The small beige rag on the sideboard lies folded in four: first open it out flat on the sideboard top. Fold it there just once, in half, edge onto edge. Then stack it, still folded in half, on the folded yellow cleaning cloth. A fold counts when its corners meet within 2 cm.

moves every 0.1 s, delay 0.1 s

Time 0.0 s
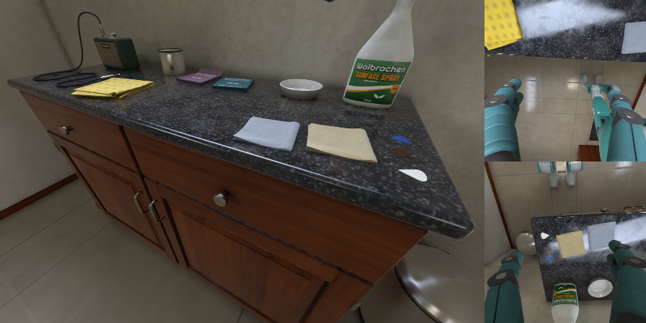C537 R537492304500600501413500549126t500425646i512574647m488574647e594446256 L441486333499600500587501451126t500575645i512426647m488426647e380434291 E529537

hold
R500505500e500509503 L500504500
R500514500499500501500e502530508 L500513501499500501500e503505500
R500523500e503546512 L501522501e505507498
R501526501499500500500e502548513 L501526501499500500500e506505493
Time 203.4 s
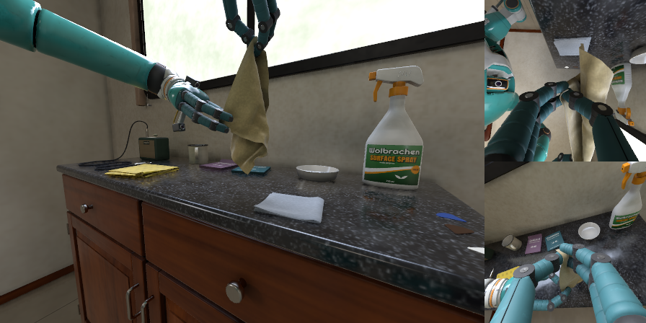C508 R507458343532561573579526444000t500496643i512500645m488502647e554430266 L491494341572547449557500582000t500503645i512497647m488496647e398451318 E533508

hold
hold
hold
hold
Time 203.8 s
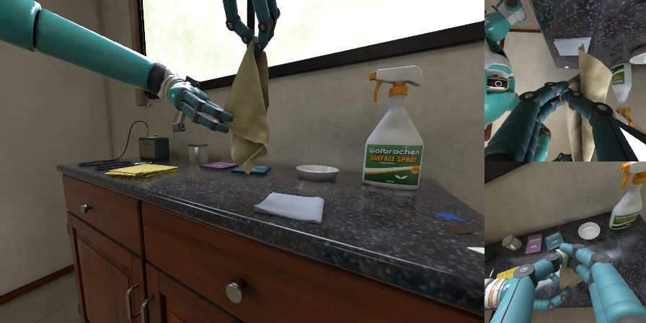C508 R507458343532561573579526444000t500496643i512500645m488502647e554430266 L491494341572547449557500582000t500503645i512497647m488496647e398451318 E533508

hold
hold
hold
hold
hold
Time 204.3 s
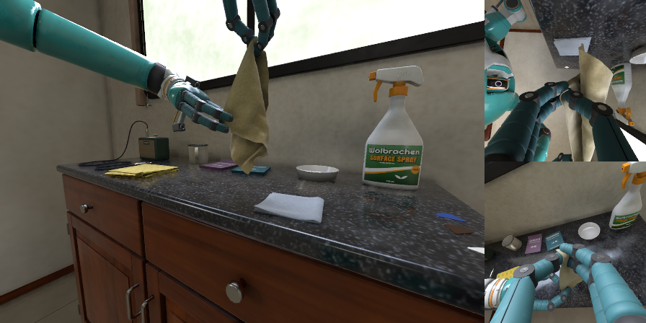C508 R507458343532561573579526444000t500496643i512500645m488502647e554430266 L491494341572547449557500582000t500503645i512497647m488496647e398451318 E533508

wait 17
R499499498499505504500 L496497500503499504500
R499497497497511510500 L492494501505499507500
R497496495496513512500 L490492501506499507500
R498496495496512512500 L489491501506499507500
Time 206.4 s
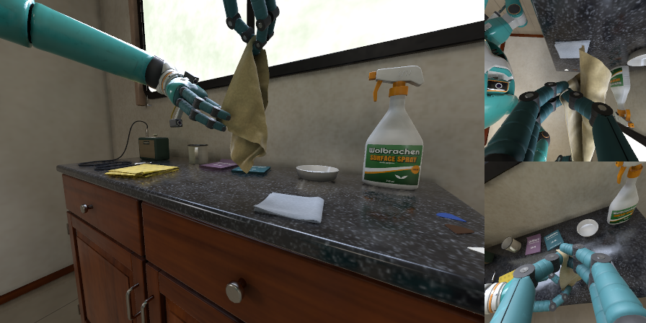C508 R506457342533565569572530437000t500496643i512500645m488502647e552430267 L489493341570552452557500582000t500503645i512497647m488496647e397451317 E533508

R498496494496512512500 L487490501506499508500
R498497493496513511500 L486489501506499508500
R497498492496513511500 L485489502506498507500
R497499492496513512500 L484488502506498507500
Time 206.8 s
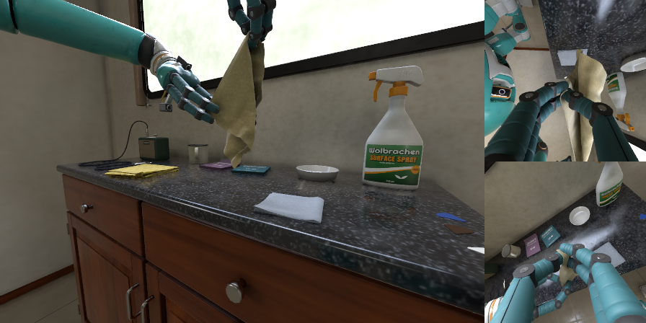C508 R505456339532575558553537423000t500496643i512500645m488502647e548430267 L484489342564564458555498583000t500503645i512497647m488496647e393449313 E533508

R498501492497513512500 L483488502506499508500
R498504491497512512500 L484488503506499508500
R497506490496512512500 L484488503506499507500
R496507490496513512500 L484488503505499507500
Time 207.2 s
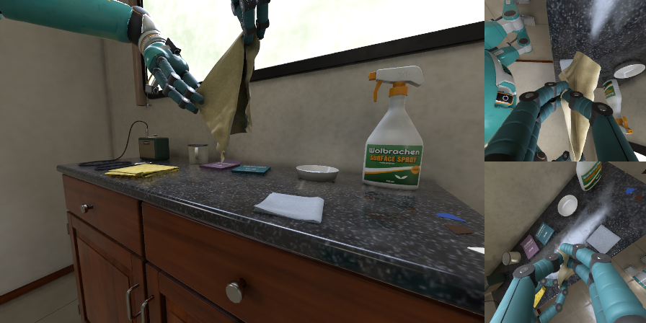C508 R504457335528583548530540413000t500496643i512500645m488501647e546431267 L476484343558575467553496585000t500503645i512497647m488496647e391449310 E533508

R495510490496513512500 L484489503505499508500
R494512491496512512500 L485490503506499508500
R494514491496512512500 L487492502506499507500
R493514491496513512500 L488493501506499507500
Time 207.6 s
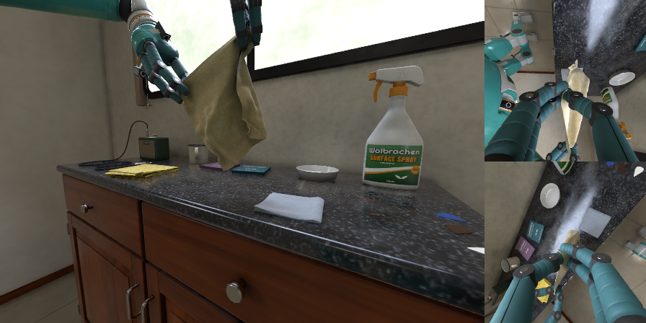C508 R502461331520590538505538408000t500496643i512501645m488501647e548434269 L469480345549583475552495585000t500503645i512497647m488497647e389448308 E533508

R493516492496513512500 L489494500506499508500
R492516493496512512500e507510504 L490495500506499508500
R493516494496512512500 L491496500506499508500
R493515494496512512500 L491498500506499507500
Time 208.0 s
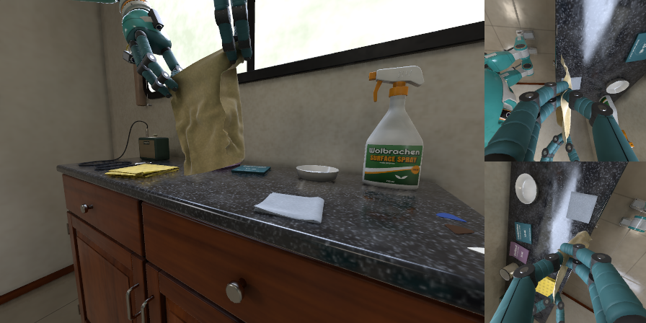C508 R498468327510595530481531407000t500496643i512501645m488501647e550439271 L464477345540590484552493585000t500503645i512497647m488497647e389448307 E533508

R493514495495513512500 L493499499506498507500
R493512496496513512500 L494499499506498508500
R493511496496512512500 L495500499506499508500
R496509497496511511500 L496500499505499507500
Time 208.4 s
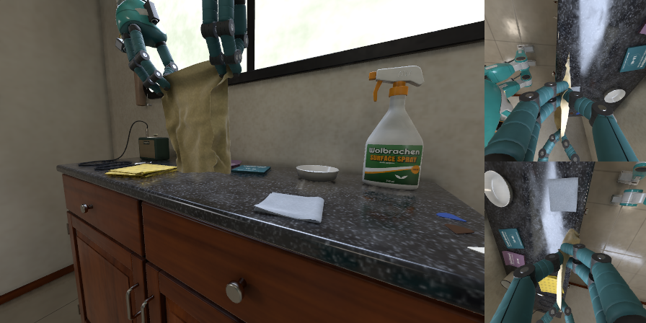C508 R495474325497597523459520411000t500496643i512501645m488501647e554445273 L460476345530595493550491586000t500503645i512497647m488496647e388448306 E533508

R498505499498507507500 L498500499503499504500
hold
hold
R500500500500500500500
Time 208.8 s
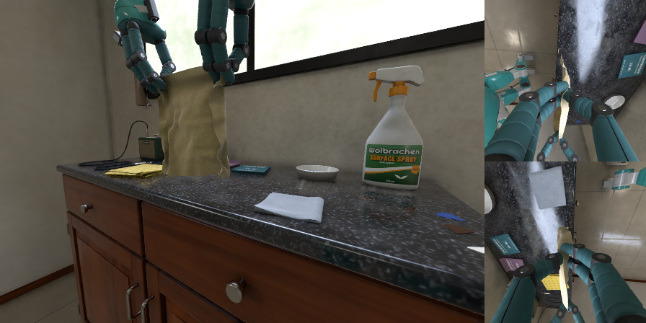C508 R493477324489597521448512416000t500496643i512501645m488501647e557448273 L459476345523597498550489586000t500503645i512497647m488497647e389447306 E533508

hold
hold
hold
hold
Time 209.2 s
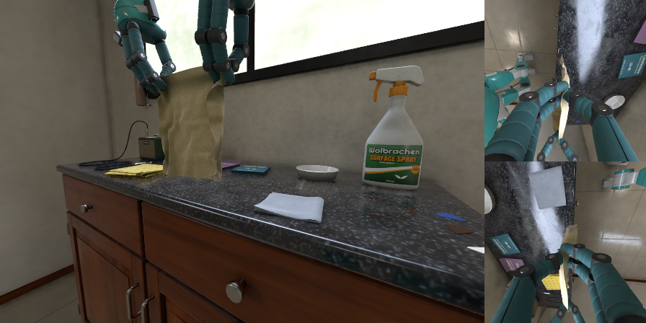C508 R493477324489597521448512416000t500496643i512501645m488501647e557448273 L459476345524597498550489586000t500503645i512497647m488497647e389447306 E533508

hold
hold
hold
hold
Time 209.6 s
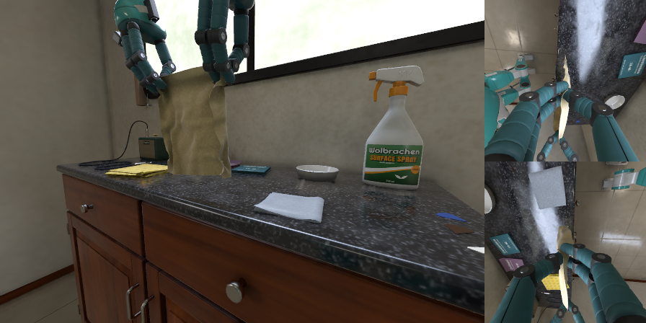C508 R493477324489597521448512416000t500496643i512501645m488501647e557448273 L459477345524597498550489586000t500503645i512497647m488497647e389447306 E533508

hold
hold
hold
hold
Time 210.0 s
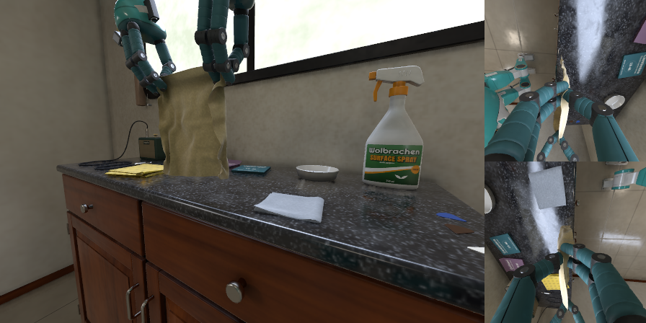C508 R493477324489597521448512416000t500496643i512501645m488501647e557448273 L459477345524597498550489586000t500503645i512497647m488497647e389447306 E533508

hold
hold
hold
hold
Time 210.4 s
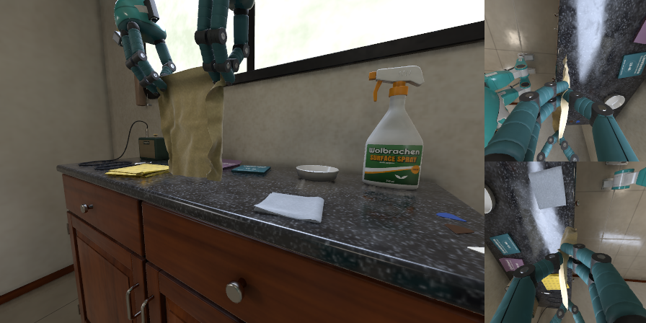C508 R493477324489597521448512416000t500496643i512501645m488501647e557448273 L459477345524597498550489586000t500503645i512497647m488497647e389447306 E533508

hold
hold
hold
R500500501498499494500 L499500501
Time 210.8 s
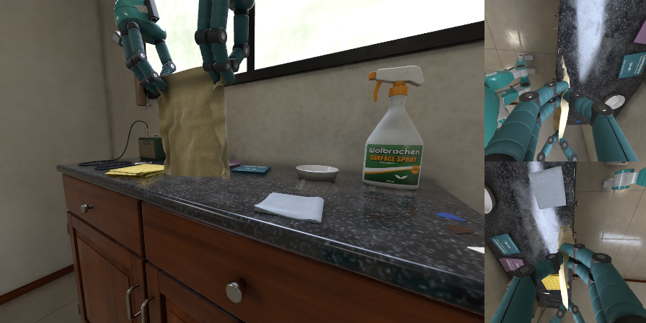C508 R493477324489597521448512416000t500496643i512501645m488501647e557448273 L459476345524597498550489586000t500503645i512497647m488497647e389447306 E533508

R499501501495497488500 L499501501
R498501501494496485500e466482496 L499502502
R499501502495497484500 L499502502
R500501502495497485500e461487494
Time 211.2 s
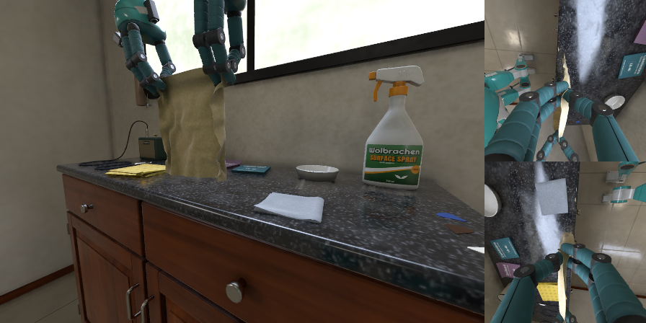C508 R493477324503599515453514413000t500496643i512501645m488501647e547444273 L459477345524597498550489586000t500503645i512497647m488497647e389447306 E533508

R499502502495497485500 L500501501
R499501502495496485500 L499501502499500501500
R499501501495496486500 L499501502
R500501500498498491500 L500501501500500500500
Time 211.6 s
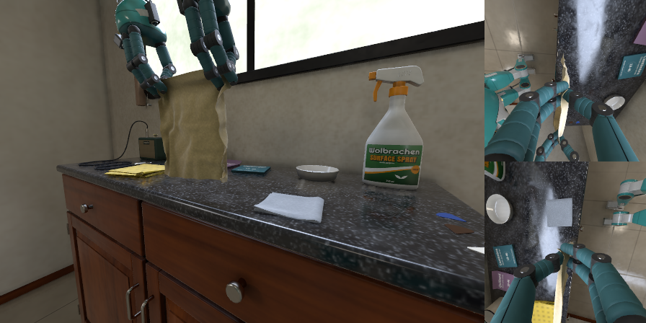C508 R493478325525597507461517409000t500496643i512501645m488501647e529441269 L459477346523597498550490586000t500503645i512497647m488497647e389447307 E533508

R500500500500500496500
hold
R500500500
hold
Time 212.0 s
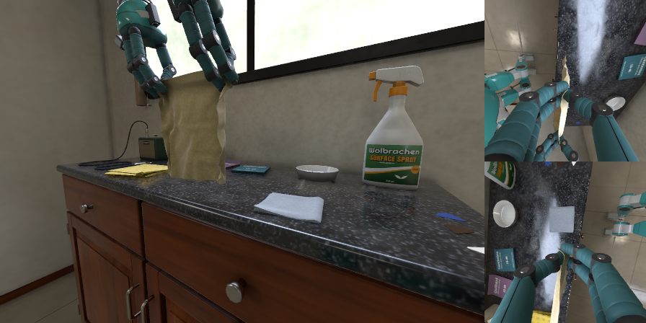C508 R493478325533594505464518408000t500496643i512501645m488502647e521441267 L459478346523597498550490586000t500503645i512497647m488496647e389447307 E533508

hold
hold
hold
hold
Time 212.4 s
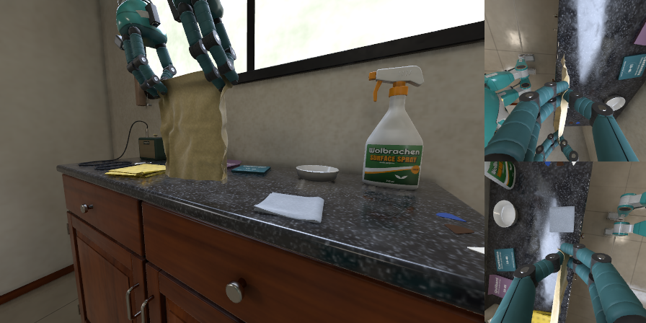C508 R493478325533594506464518408000t500496643i512501645m488502647e522441267 L459478346523597498550490586000t500503645i512497647m488496647e389447307 E533508

hold
hold
hold
hold
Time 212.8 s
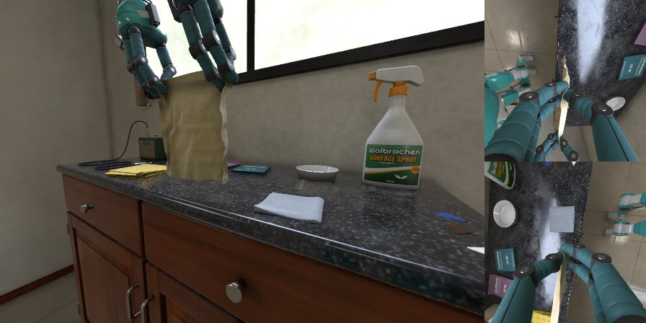C508 R493478325533594506464518408000t500496643i512501645m488502647e522441267 L459478346523597498550490586000t500503645i512497647m488496647e389447307 E533508

hold
hold
hold
hold
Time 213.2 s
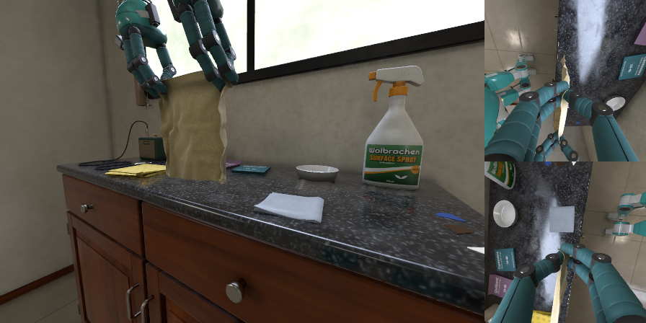C508 R493478325533594506464518408000t500496643i512501645m488502647e522441267 L459478346523597498550490586000t500503645i512497647m488496647e389447307 E533508

hold
hold
R502507502500500501500 L501506503
R504514505500500502500 L503513506499500501500
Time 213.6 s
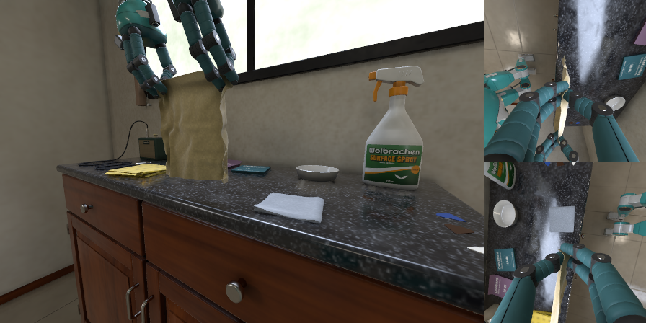C508 R494478325532594506464518408000t500496643i512501645m488502647e522441267 L459478346523597498550490586000t500503645i512497647m488496647e389447307 E533508

R506517509499501503500 L506517509499500502500
R507518512500501504500 L507519512499500502500
R510521516501501505500 L509522517499501503500
R514524521501502507500 L514525522498501504500
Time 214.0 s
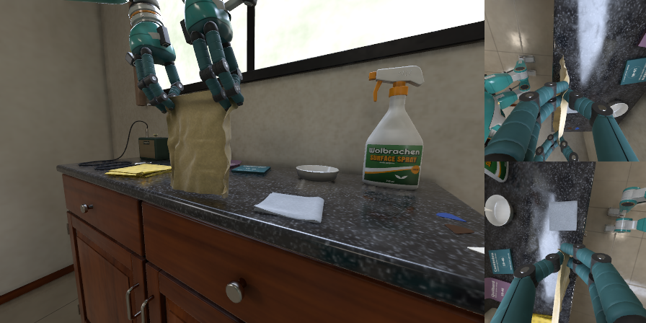C508 R496486330527596505462516409000t500496643i512501645m488502647e526445270 L461486351520598496550493586000t500503645i512497647m488496647e391447309 E533508

R517527526502502509500 L517528526498500505500
R519530528504502510500 L518531529498500505500
R519532529506502510500 L518533530498500505500
R519532530507502510500 L518534531498500506500
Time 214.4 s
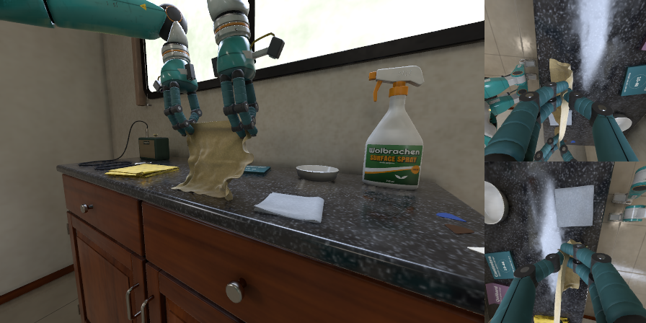C508 R503498341515599509457514411000t500496643i512501645m488502647e533453273 L469498362513599492552500586000t500502645i512497647m488497647e401449320 E533508

R519533530507502509500 L518534530498500506500
R519533529508503508500 L518534529498500505500e536510522
R517531527509502508500 L517532528498500505500
R516529525510502507500 L516529526499501504500
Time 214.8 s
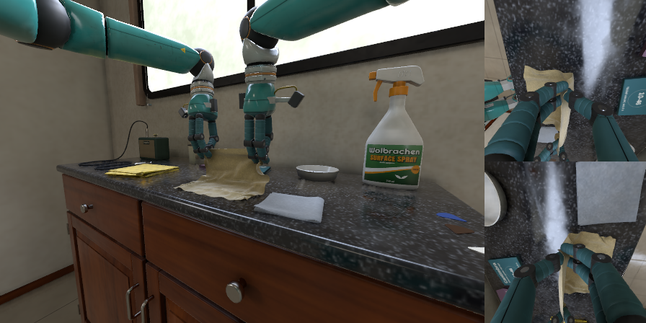C508 R511513354503598519452518414000t500497643i512501645m488502647e541462276 L476513375505599487551508585000t500502645i512497647m488496647e417454331 E533508

R515525522509502505500 L513526522499501504500
R512520519508502503500e511511500 L510521518499500503500
R509513515507501502500 L508515514500500502500
R507506510505501502500 L506510510500500502500
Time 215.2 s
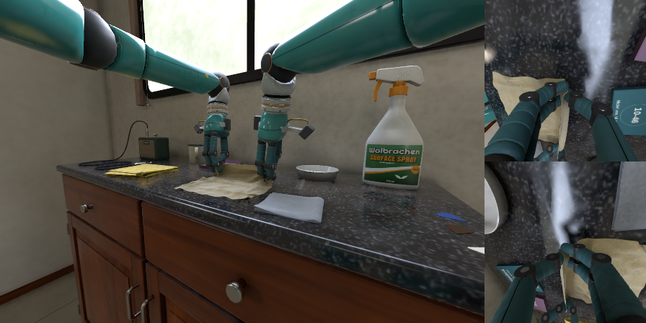C508 R517523363497595531449525418000t500497642i512501645m488502647e548469277 L482524384500599484552513585000t500502645i512497647m488496647e432460337 E533508

R504502505 L504505506
L501502502
R500500500501500500500
hold
